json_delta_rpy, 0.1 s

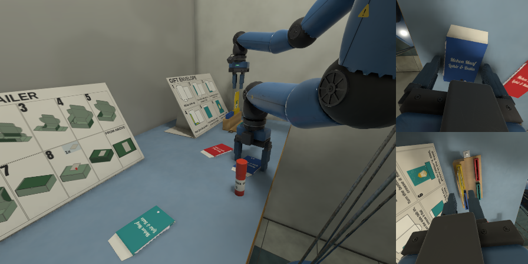R 651 -394 205, 0 0 -100, -97 -23 0, 26. L 367 -35 12, 0 0 -100, 100 1 0, 85. Base. Camera 126 468 321, 65 -68 -35, -73 -69 -2

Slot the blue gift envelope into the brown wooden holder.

{"left": {"grip": 0.69}}
